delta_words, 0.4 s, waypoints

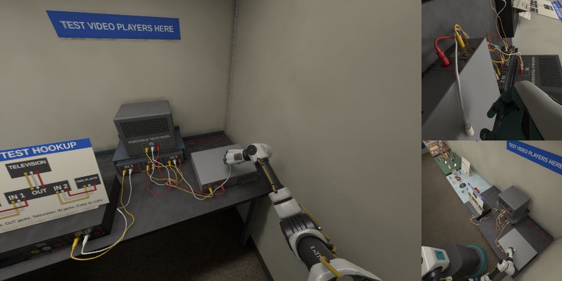R 108 545 600, -14 72 68, -98 0 -21, 9, tips 15 30 125, 16 64 126, 6 44 74, -10 40 66, -22 40 59. Base. Head -21 32. Camera 688, 0 56 83, 100 -1 0

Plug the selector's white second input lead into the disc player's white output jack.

R right 8 down 19 away 18 tipaway 2 ccw 1 open 1t501499500i499501500m500500500r500500500l500500500 B500500500
